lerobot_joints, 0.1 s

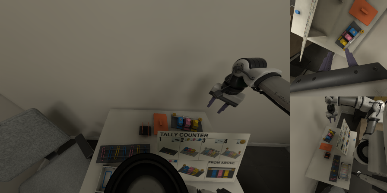R joints 102 109 -83 104 -70 92 -127, 566 -346 305, 1 0 -100, 75 66 0, 40. Torso joints 681. Base. Camera 251 2 695, 71 2 -71, 2 -100 0
{"j1.pos": 101.9, "j2.pos": 109.0, "j3.pos": -82.6, "j4.pos": 104.4, "j5.pos": -69.8, "j6.pos": 91.8, "j7.pos": -127.3, "grip.pos": 36, "t1.pos": 681.0, "forward.pos": 0.0, "left.pos": 0.0, "turn_left.pos": 0.0}

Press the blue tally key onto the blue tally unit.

{"j1.pos": 105.4, "j2.pos": 109.5, "j3.pos": -79.2, "j4.pos": 106.4, "j5.pos": -68.0, "j6.pos": 94.2, "j7.pos": -127.7, "grip.pos": 36, "t1.pos": 681.0, "forward.pos": -0.1, "left.pos": 0.0, "turn_left.pos": 0.0}
